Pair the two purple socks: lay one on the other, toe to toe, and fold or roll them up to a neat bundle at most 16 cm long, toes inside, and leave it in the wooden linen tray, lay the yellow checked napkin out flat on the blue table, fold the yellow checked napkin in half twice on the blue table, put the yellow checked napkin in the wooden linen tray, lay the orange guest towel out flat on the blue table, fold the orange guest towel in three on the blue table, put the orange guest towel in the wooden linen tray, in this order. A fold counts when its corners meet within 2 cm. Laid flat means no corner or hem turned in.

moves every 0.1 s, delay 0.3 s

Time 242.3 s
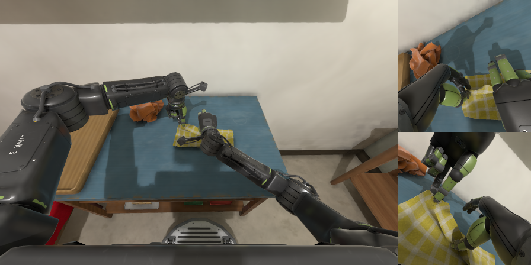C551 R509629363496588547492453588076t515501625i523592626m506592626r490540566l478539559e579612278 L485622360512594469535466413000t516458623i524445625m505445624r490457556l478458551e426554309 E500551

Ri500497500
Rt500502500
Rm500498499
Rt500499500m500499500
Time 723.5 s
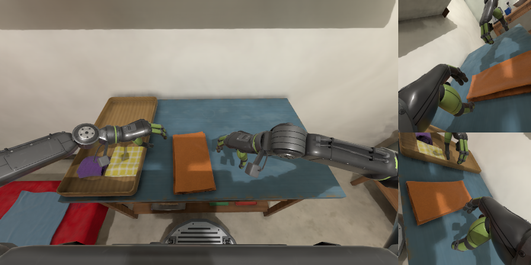C551 R532616314498600502429497570079t515499625i524594625m507594625r490540566l479539559e624572274 L463619333542588522422547459050t515486624i524421625m507421625r490460566l479461559e377569259 E500551

Re499489497 Le504492500
Re499491497 Le503494500
Re499493498 L500498499e503495500
R500498499e499494499 Le502496500
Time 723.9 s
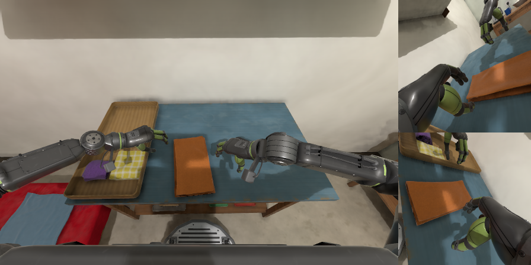C551 R532626314497600502429497570079t515499625i524594625m507594625r490540566l479539559e624577272 L463629333542588522422547459050t515486624i524421625m507421625r490460566l479461559e379574259 E500551

hold
hold
hold
R501498499
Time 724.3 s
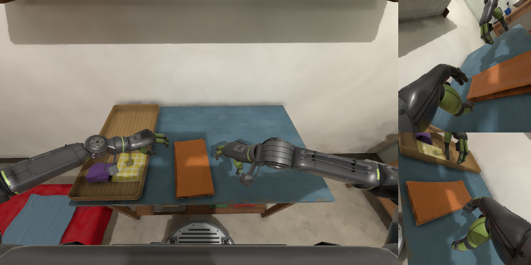C551 R532629314497600502429496570079t515499625i524594625m507594625r490540566l479539559e624578272 L463632333542588522422547459050t515486624i524421625m507421625r490460566l479461559e379576259 E500551

hold
hold
R492502500500503500500
R483506501500506500500
R476509503500507499500
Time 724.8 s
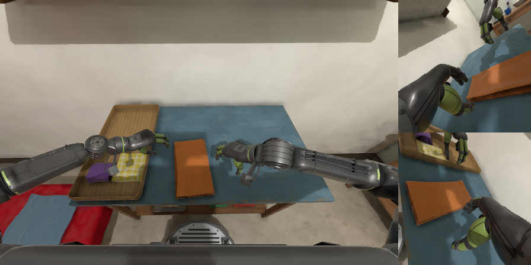C551 R532629314497600502429496570079t515499625i524594625m507594625r490540566l479539559e624577272 L463631333542588522422547459050t515486624i524421625m507421625r490460566l479461559e379576259 E500551

R472510504500507499500
R469511503499506500500
R468511503500506500500
R468512503500507500500
